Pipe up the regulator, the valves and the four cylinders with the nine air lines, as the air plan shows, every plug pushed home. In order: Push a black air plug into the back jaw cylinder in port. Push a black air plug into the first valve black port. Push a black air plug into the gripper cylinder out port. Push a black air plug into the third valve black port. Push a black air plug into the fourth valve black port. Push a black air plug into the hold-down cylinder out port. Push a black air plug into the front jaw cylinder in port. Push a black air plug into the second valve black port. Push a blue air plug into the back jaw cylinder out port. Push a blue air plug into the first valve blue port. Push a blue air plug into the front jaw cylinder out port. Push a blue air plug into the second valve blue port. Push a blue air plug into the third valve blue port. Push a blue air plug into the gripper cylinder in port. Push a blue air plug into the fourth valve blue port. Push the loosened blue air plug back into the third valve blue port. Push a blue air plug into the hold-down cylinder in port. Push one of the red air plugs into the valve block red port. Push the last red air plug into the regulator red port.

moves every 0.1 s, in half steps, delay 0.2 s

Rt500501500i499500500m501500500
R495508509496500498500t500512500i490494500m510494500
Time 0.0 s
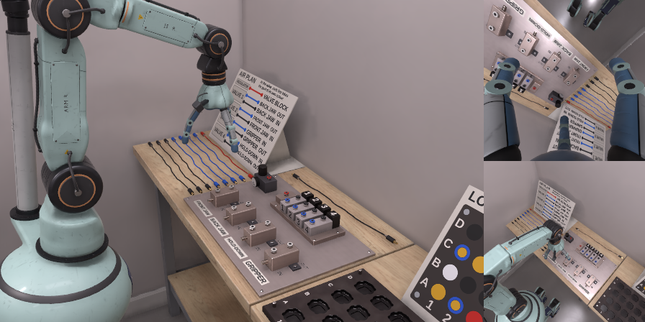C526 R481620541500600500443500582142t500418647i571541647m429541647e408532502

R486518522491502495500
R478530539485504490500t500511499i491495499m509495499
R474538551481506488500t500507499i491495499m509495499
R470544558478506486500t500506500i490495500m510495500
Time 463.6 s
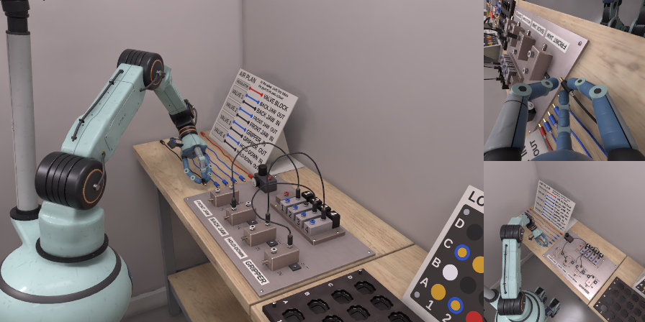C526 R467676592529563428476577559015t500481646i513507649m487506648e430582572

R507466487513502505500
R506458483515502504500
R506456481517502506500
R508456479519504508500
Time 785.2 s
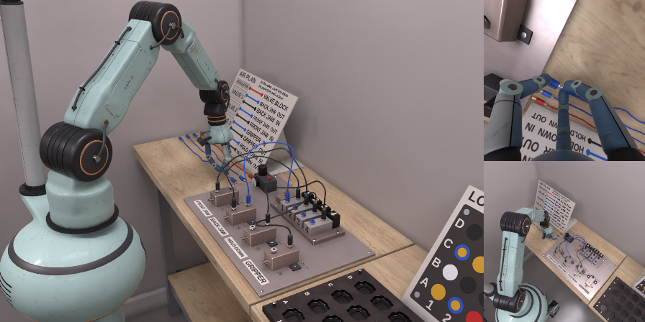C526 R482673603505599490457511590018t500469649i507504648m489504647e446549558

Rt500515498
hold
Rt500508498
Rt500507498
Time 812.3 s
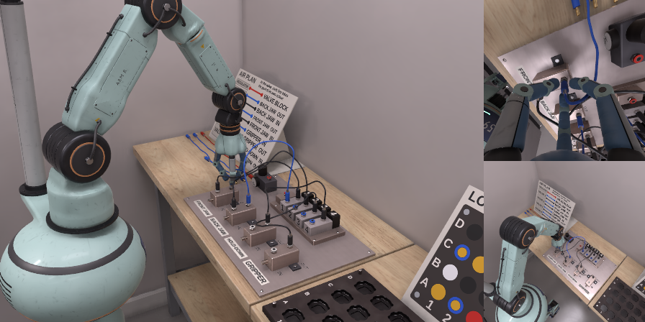C526 R490666570500600501591500458016t500484647i514508647m486508647e449534535

Rt500505500i495497500m503498500
Rt500505500m500500499
R498500500t500507496i490494494m511494494
Rt500516491i479488486m522487486
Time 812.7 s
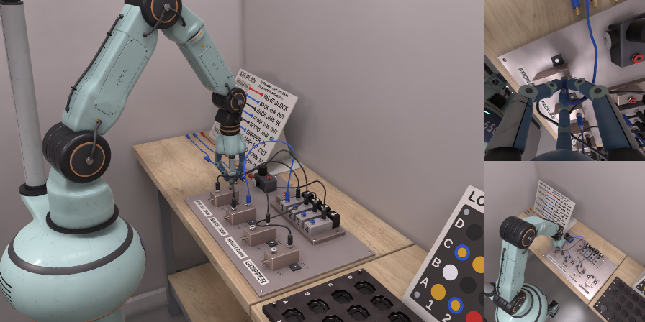C526 R490665570500600501591500458010t500488647i511506648m487507648e449534535

Rt500519488i475486481m527485482
Ri475486482
Rt500518490m525486483
R498498500i476487483
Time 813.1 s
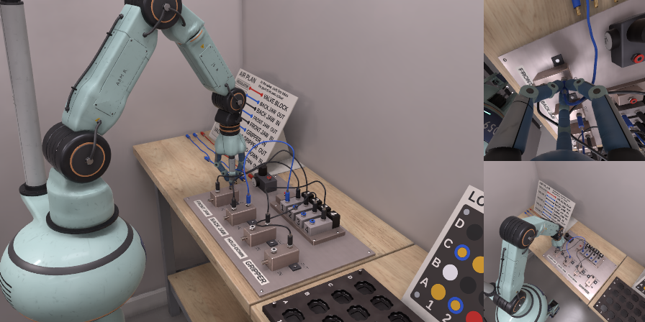C526 R490666570500600501591500458006t500490646i510505647m489506647e449534535

R496498500
R496500500
hold
Rt500519489i474486481m527484481
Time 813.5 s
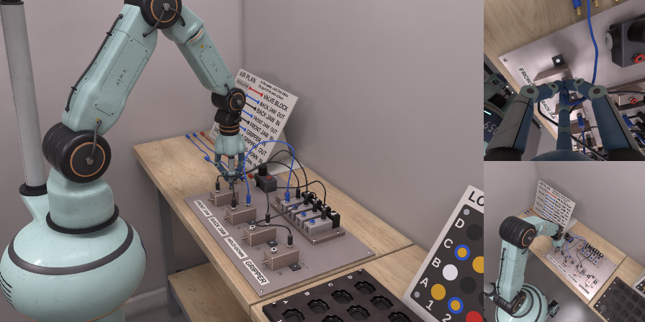C526 R489666570500600501591500458006t500490646i510505647m489506647e449534535

Rt500522486i471484477m530483477
Rt500524484i469483474m532481474
R498504500i468483474m533481474
R498506500
R498510500
R498512498
R498514500
R498516500
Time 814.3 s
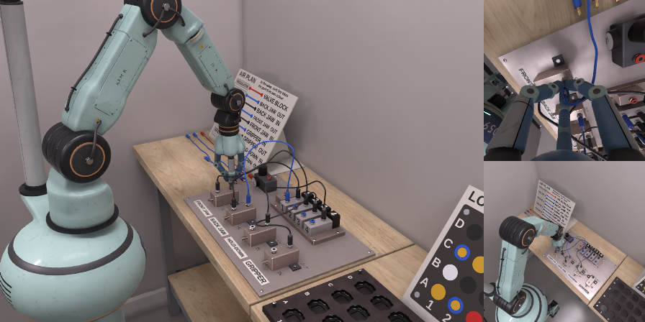C526 R489666570501600501591500458005t500491646i510504647m489506647e449535535

R498518500
R498518500
R498520500
R498520498
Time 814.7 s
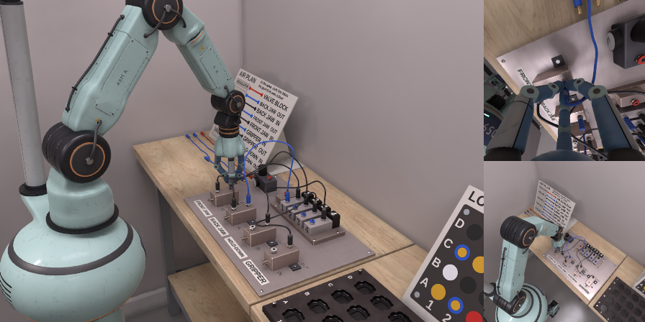C526 R489667570501600501591500458005t500491645i510504646m489507647e450535536

R498522498
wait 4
R498516498
R498512498
R498510498
R498506498
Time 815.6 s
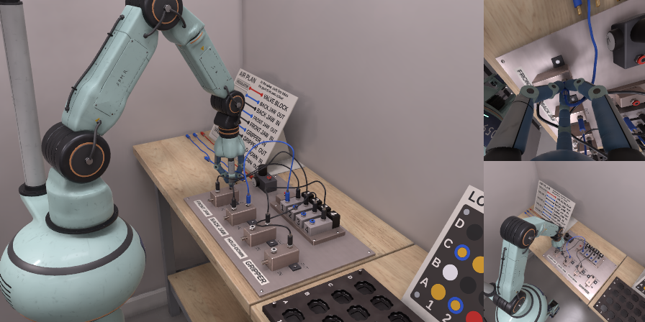C526 R489667570501600501591499458005t500491645i510504646m489507647e449535536

R498502500
R498498500
R498494500
R498492500
hold
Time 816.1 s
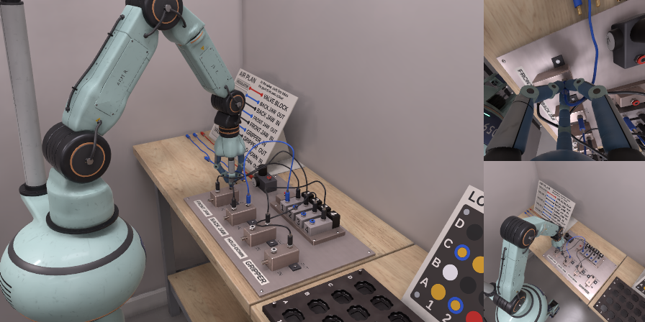C526 R489667570500600501591500458005t500491646i510505647m489507647e449535535

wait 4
R498496500t500520487i471485477m530482477
R498498500t500508494i485493489m516490488
Rt500493500i503503498m498500498
R498494500t500487501i509506500m492504499
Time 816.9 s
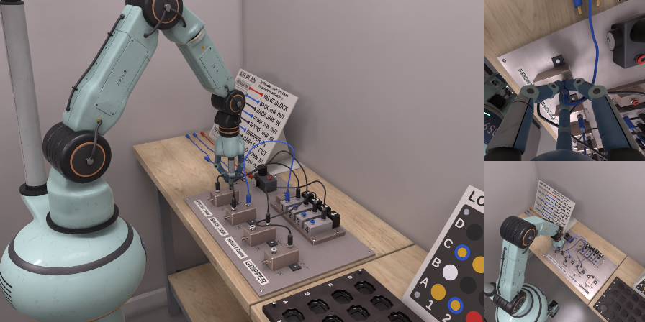C526 R489667570500600501591500458006t500491646i510505647m489507647e449535535

R498480500t500487501i510507500m491505500
R500464500t500491501i509507501m491505500
R500450498t500498500i507505500m493504500
R500438498i504504500m495503500
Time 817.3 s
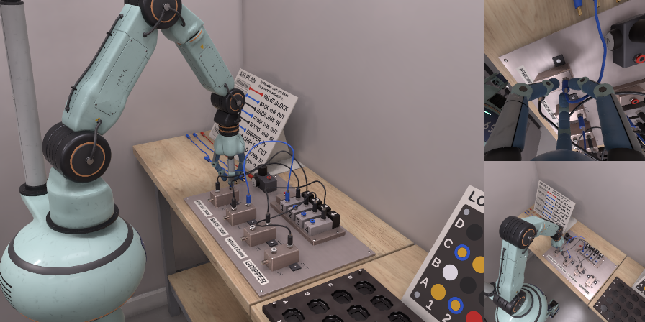C526 R489663570500600501591500458027t500477646i519510646m482510646e447533534

R498434504i501501500
R497434510i498499500m499501501
R494436517i497498500m502499500
R491440525m504498500
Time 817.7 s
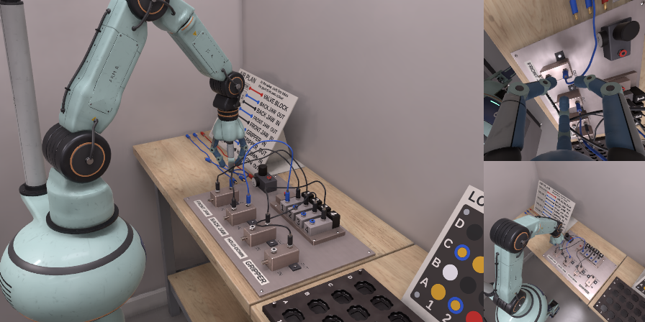C526 R489651570501600501591500458033t500478646i522513646m477513646e440527529

R486456538500508502500
R483472548500514504500
R490490533500512504500
R498498514
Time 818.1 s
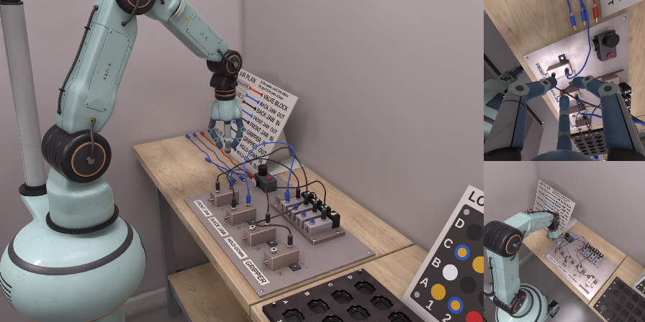C526 R486639577500600501589501455029t500478646i520512646m480511646e436525528

hold
R500500498
hold
hold
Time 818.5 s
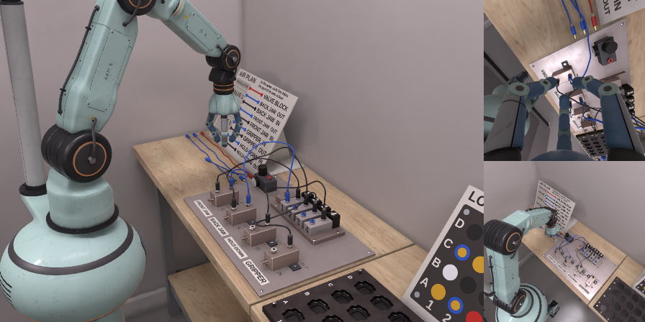C526 R485638580499600501587502451028t500478646i519512646m481511646e436526529

R495496527500506500500
R488494552502514502500
R483494562502516504500
R483494562502516504500
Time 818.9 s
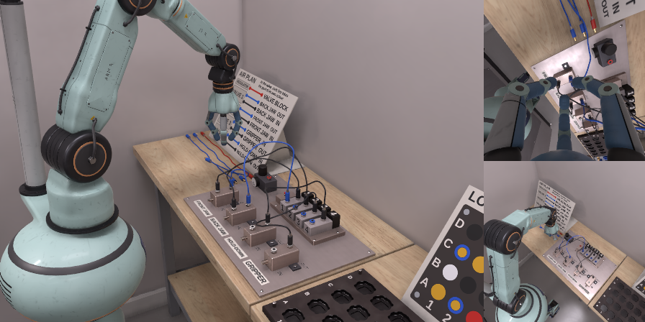C526 R484638587498600502584503446028t500478646i519512646m481511646e437527531

R481496567502516504500
R482498568502516504500
R484498568502516504500
R485500566502516504500
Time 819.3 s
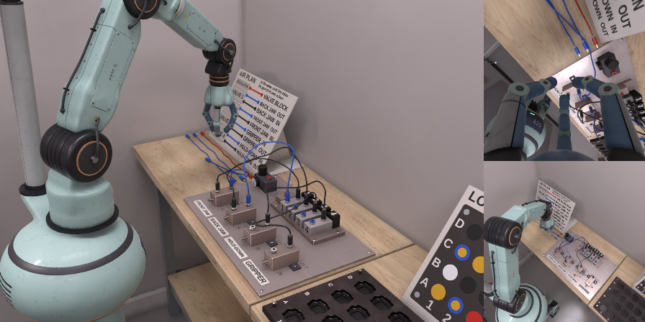C526 R480637600496600503578505437028t500478646i519512646m481511646e437530538

R485508564502516502500
R483518564504516502500
R485524562504514502500
R487530560504512502500
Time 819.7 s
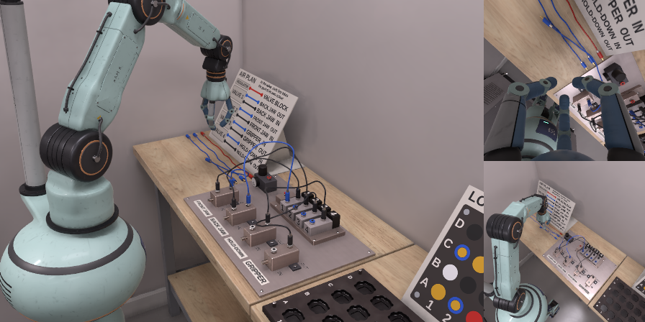C526 R476639615494600506568508428028t500478646i519512646m481511646e438535546

R486540556504512502500
R487544550504512502500
R489548546502512502500
R491550543502512502500
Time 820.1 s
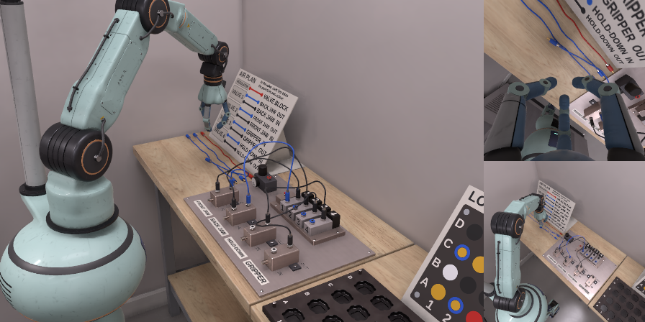C526 R473648627494599508562510422028t500478646i519512646m481511646e440542555

R489552542504512502500
R486554538504510502500
R490556535502510502500
R494556533502510502500
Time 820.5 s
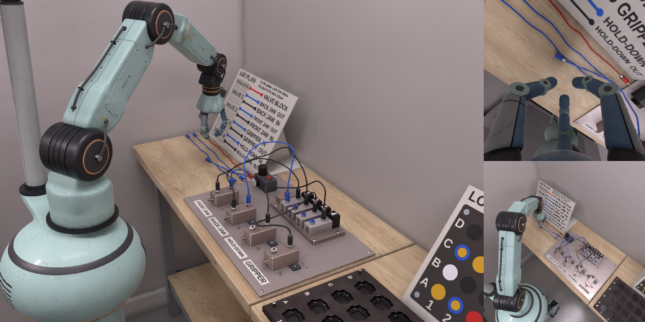C526 R471658635493599510555512418028t500478646i519512646m481511646e441551563

R493546527502508500500
R494530519502506500500
R497516508
R500504502502500500500
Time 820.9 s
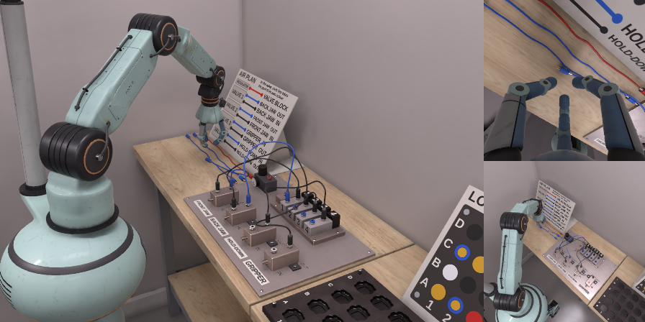C526 R469668641493599511550513414028t500478646i519512646m481511646e442559568

hold
hold
hold
hold
hold
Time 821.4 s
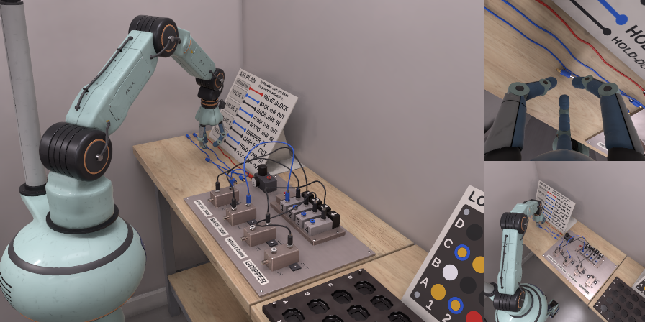C526 R469668641493599512550514415028t500478646i519512646m481511646e442559568

Rt500485500i496497500m504498500
hold
Rt500485500
Rt500491500
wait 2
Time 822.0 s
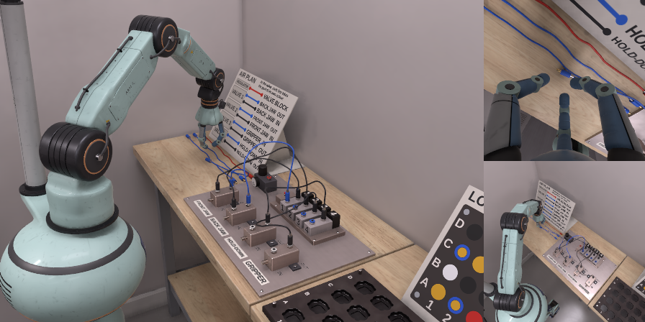C526 R469668641493599512550514415034t500461647i516509646m484509646e442559568

hold
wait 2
R502510498500498500500
R504520496500496500500
R505528493500492500500
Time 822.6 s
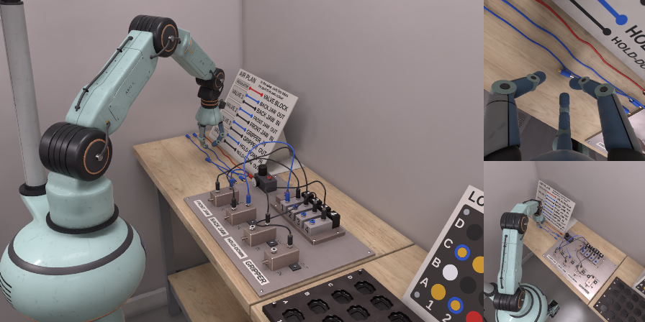C526 R469668641493599512550514415035t500459647i515509646m485509646e442559569

R507534491500490500500
R507538491500490500500
R505536491500490500500
R503530492500492500500
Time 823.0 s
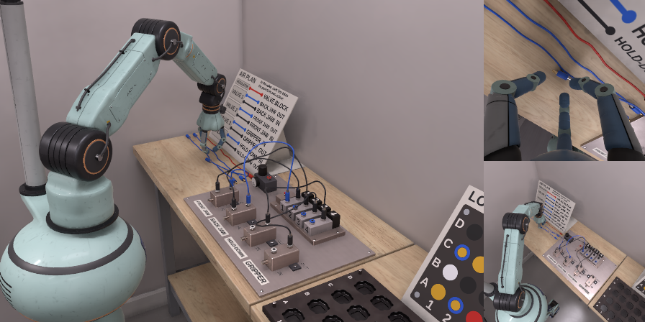C526 R471675640492599511555514418035t500459647i515509646m485509646e444563570

R504520496502494500500
hold
hold
hold
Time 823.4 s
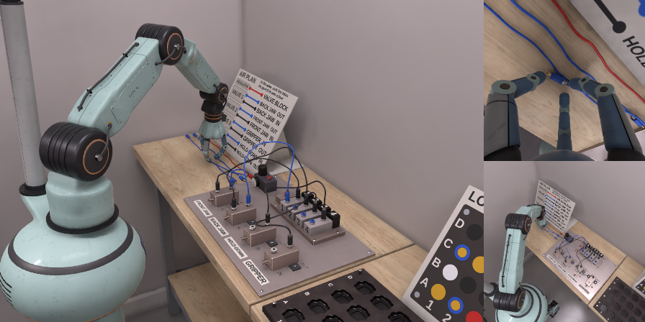C526 R472680639492599511560514421035t500459647i515509646m485509646e445565570

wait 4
R500506500498500498500
R500510498496500496500
hold
hold
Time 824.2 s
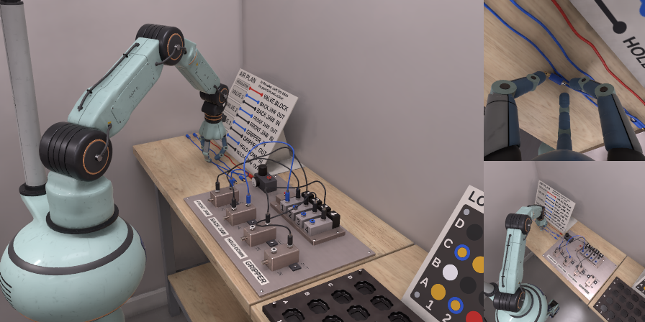C526 R472681638493599510560513421035t500459647i515509646m485509646e445566571

hold
hold
hold
R500502502498500498500
hold
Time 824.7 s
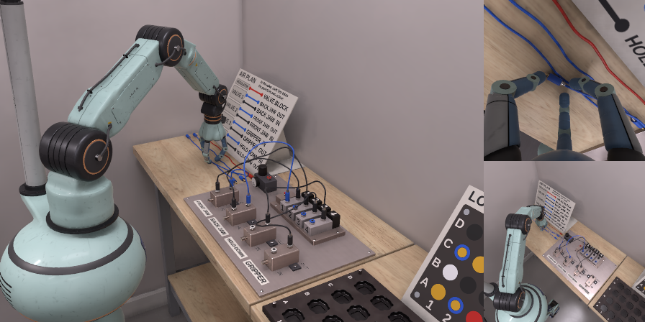C526 R472681638493599509560511421035t500459647i515509646m485509646e445566571

hold
R500500500
R500504500
R498506500
R498506500
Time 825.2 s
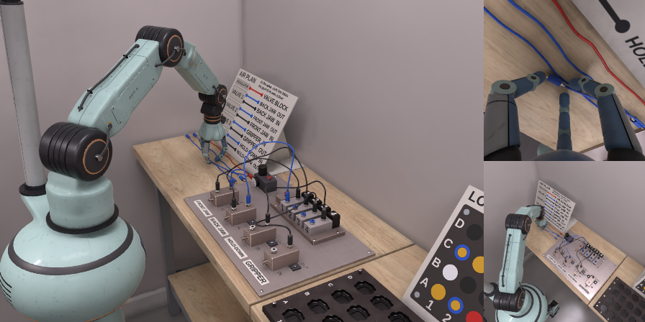C526 R472682638494599509560510421035t500459647i515509646m485509646e445566572

R498506500
hold
hold
hold
